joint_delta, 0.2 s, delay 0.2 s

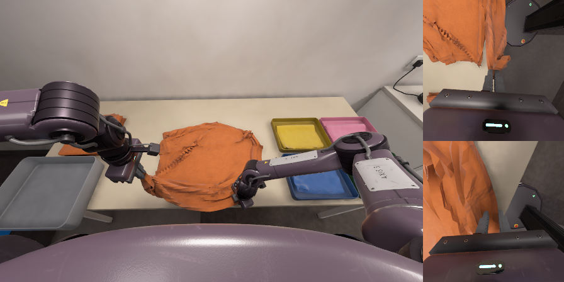R joints 65 31 -123 99 -47 -28 39, 312 -143 14, 1 0 -100, -91 -41 -1, 20. L joints 131 62 -126 142 -76 12 73, 312 211 344, 0 0 -100, -100 6 0, 3. Torso joints 890. Base. Head 0 55. Camera 124 -15 794, 57 1 -82, 0 -100 -1

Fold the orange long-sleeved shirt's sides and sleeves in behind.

R495497499486505510493491 L501499502501499502503497 B500500500
